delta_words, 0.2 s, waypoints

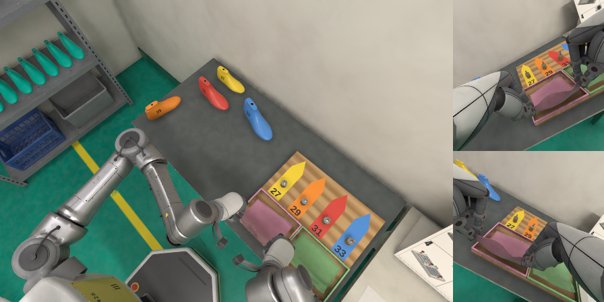R 76 832 32, -16 98 9, 71 5 70, 0, tips 17 43 136, 19 56 136, 7 49 68, -11 47 60. L -19 832 126, 8 98 -16, -71 -5 -70, 0, tips 17 -43 135, 18 -56 136, 7 -48 68, -11 -47 60. Base. Camera 978, -7 91 40, 100 7 0

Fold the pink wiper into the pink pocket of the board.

R left 2 down 3 near 1 tipaway 0t503526490i503477490m500500500r500500500 L left 2 down 3 near 1 tipaway 0t503475490i504522490m500500500r500500500 B500500500
